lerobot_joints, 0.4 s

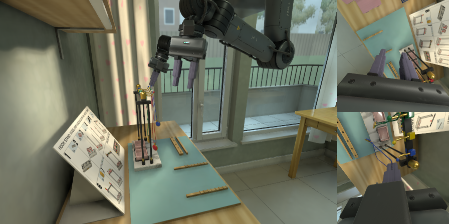R joints -2 26 -43 122 7 -87 -47, 376 -111 354, 39 0 -92, 92 -2 39, 0. L joints -16 -4 9 133 -1 -107 -133, 342 284 404, 16 0 -99, 81 -57 13, 34. Torso joints 770. Base. Camera 503 761 472, -22 -93 -30, -97 24 -2
{"right_j1.pos": -2.3, "right_j2.pos": 25.7, "right_j3.pos": -43.0, "right_j4.pos": 122.4, "right_j5.pos": 7.5, "right_j6.pos": -86.7, "right_j7.pos": -47.3, "right_grip.pos": 0, "left_j1.pos": -16.1, "left_j2.pos": -4.4, "left_j3.pos": 8.8, "left_j4.pos": 132.7, "left_j5.pos": -1.2, "left_j6.pos": -107.0, "left_j7.pos": -133.5, "left_grip.pos": 36, "t1.pos": 769.6, "forward.pos": 0.0, "left.pos": 0.0, "turn_left.pos": 0.0}

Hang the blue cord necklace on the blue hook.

{"right_j1.pos": -0.4, "right_j2.pos": 15.8, "right_j3.pos": -37.7, "right_j4.pos": 117.8, "right_j5.pos": 8.8, "right_j6.pos": -93.5, "right_j7.pos": -58.6, "right_grip.pos": 0, "left_j1.pos": -16.1, "left_j2.pos": -4.4, "left_j3.pos": 8.8, "left_j4.pos": 132.7, "left_j5.pos": -1.2, "left_j6.pos": -107.0, "left_j7.pos": -133.5, "left_grip.pos": 36, "t1.pos": 769.9, "forward.pos": 0.0, "left.pos": 0.0, "turn_left.pos": 0.0}
